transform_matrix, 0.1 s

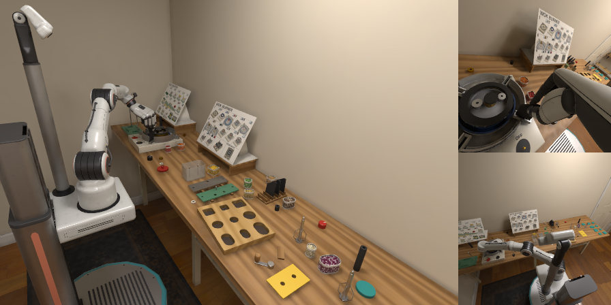R 497 553 152, 17 7 -98, 65 -76 6, 0, tips 22 56 176, 23 78 178, 9 64 89, -15 61 79, -31 59 73. Base. Camera -27 -1089 748, 53 74 -41, 82 -57 5
matrix: 0.739 0.652 0.170 0.497 0.651 -0.756 0.068 0.553 0.173 0.060 -0.983 0.152; gripper: 0.000; thumb: 0.022 0.056 0.176; index: 0.023 0.078 0.178; middle: 0.009 0.064 0.089; ring: -0.015 0.061 0.079; little: -0.031 0.059 0.073
base: 0.000 0.000 0.000

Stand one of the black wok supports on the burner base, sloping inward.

matrix: 0.741 0.648 0.173 0.496 0.648 -0.759 0.065 0.554 0.173 0.064 -0.983 0.148; thumb: 0.024 0.084 0.164; index: 0.028 0.048 0.164; little: -0.030 0.059 0.073
